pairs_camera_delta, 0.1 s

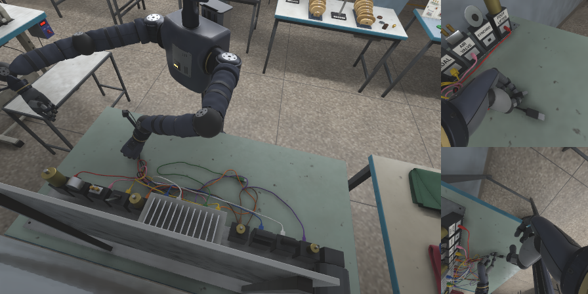R -717 -127 904, 83 56 8, -36 41 84, 10, tips 18 29 107, 18 65 108, 6 43 74, -10 41 66, -22 40 59. L -412 23 986, -20 25 95, 63 -71 32, 1, tips 15 -35 124, 17 -57 125, 6 -44 63, -10 -42 57, -22 -41 51. Base. Camera 862, 5 -57 -82

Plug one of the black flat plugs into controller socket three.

R: position x=+0 y=+0 z=+0 thumb thumb_x=+0 thumb_y=+0 thumb_z=-1 index index_x=+0 index_y=+1 index_z=+0 middle middle_x=+0 middle_y=+0 middle_z=+0 ring ring_x=+0 ring_y=+0 ring_z=+0 little little_x=+0 little_y=+0 little_z=+0 | L: position x=+0 y=+0 z=+0 grip=-1 thumb thumb_x=+4 thumb_y=-25 thumb_z=-10 index index_x=+3 index_y=+24 index_z=-11 middle middle_x=+0 middle_y=+0 middle_z=+0 ring ring_x=+0 ring_y=+0 ring_z=+0 little little_x=+1 little_y=+1 little_z=+0 | base forward=+0 left=+0 turn_left=+0.0
